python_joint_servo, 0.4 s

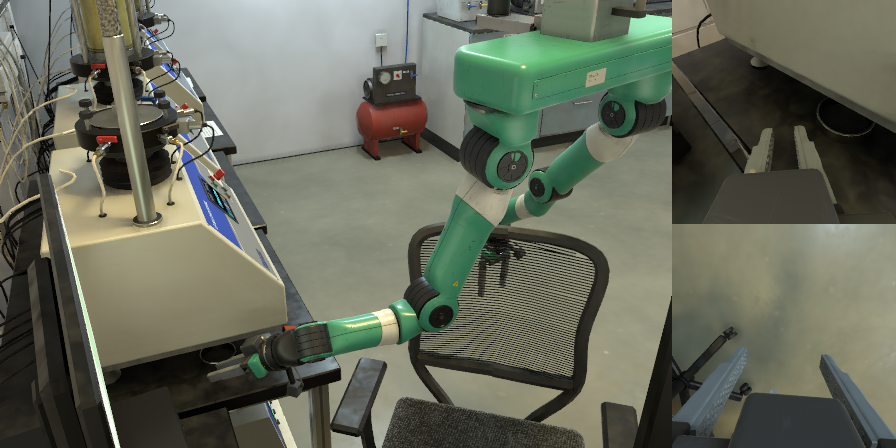R joints 8 32 23 0 -55 -8, 361 -252 598, 0 0 -100, 0 -100 0, 80. L joints 74 16 77 45 -49 -56, 269 657 810, 70 50 -50, 58 -82 0, 22. Torso joints 245. Base. Camera -696 1005 1653, 74 -49 -46, -57 -82 -3
right.servo_j([0.145, 0.567, 0.396, 0.000, -0.963, -0.146])
right.gripper.move(0.080)
left.servo_j([1.285, 0.271, 1.336, 0.791, -0.849, -0.970])
left.gripper.move(0.022)
torso.move(0.245)
base.move(0.000, 0.000, 0.000)

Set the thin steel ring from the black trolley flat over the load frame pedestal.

right.servo_j([0.145, 0.568, 0.392, 0.000, -0.960, -0.145])
left.servo_j([1.277, 0.286, 1.312, 0.808, -0.857, -0.995])
